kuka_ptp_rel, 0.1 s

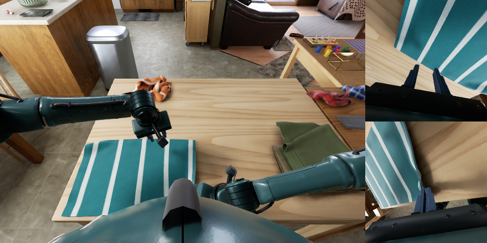R joints 61 38 -116 122 -158 48 124, 294 -44 837, 23 42 -88, -19 -86 -47, 3. L joints 73 30 -96 97 60 -69 -90, 489 89 918, 25 -6 -96, -27 95 -13, 36. Torso joints 494. Base. Head 0 48. Camera 108 0 1420, 67 0 -74, 0 -100 0

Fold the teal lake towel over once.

R: GRIP(0.0)
L: PTP_REL {A1 -0.24, A2 -3.75, A3 -0.41, A4 -3.93, A5 -0.03, A6 -0.06, A7 -2.05}
